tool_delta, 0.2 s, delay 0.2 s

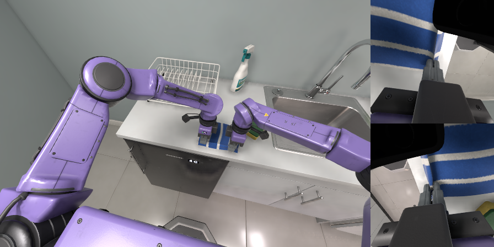R 207 569 324, -3 99 -10, 27 11 96, 8. L 84 570 359, -3 99 -11, -26 -11 -96, 2. Camera 596, 0 78 63, 100 0 0

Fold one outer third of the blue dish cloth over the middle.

R500509488516500500499 L501489487485500500501
